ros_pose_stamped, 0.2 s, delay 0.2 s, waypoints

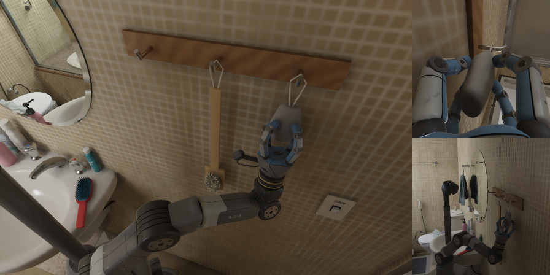R 525 -24 1426, 21 22 95, 2 -98 22, 38, tips 0 -25 123, 27 0 123, 0 26 123, -26 0 123. Camera 214 -292 1781, 29 63 -72, 90 -44 -2
pose: {position: {x: 0.5250, y: -0.0245, z: 1.4261}, orientation: {x: 0.108, y: 0.111, z: 0.988, w: 0.003}}
gripper: {position: 0.0383}
thumb: {thumb_x: 0.0000, thumb_y: -0.0253, thumb_z: 0.1229}
index: {index_x: 0.0269, index_y: 0.0000, index_z: 0.1229}
middle: {middle_x: 0.0000, middle_y: 0.0264, middle_z: 0.1231}
ring: {ring_x: -0.0261, ring_y: 0.0000, ring_z: 0.1231}

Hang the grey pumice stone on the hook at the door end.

pose: {position: {x: 0.5277, y: -0.0247, z: 1.4245}, orientation: {x: 0.110, y: 0.109, z: 0.988, w: 0.003}}
gripper: {position: 0.0628}
thumb: {thumb_x: 0.0000, thumb_y: -0.0382, thumb_z: 0.1229}
index: {index_x: 0.0397, index_y: 0.0000, index_z: 0.1231}
middle: {middle_x: 0.0000, middle_y: 0.0394, middle_z: 0.1233}
ring: {ring_x: -0.0391, ring_y: 0.0000, ring_z: 0.1232}
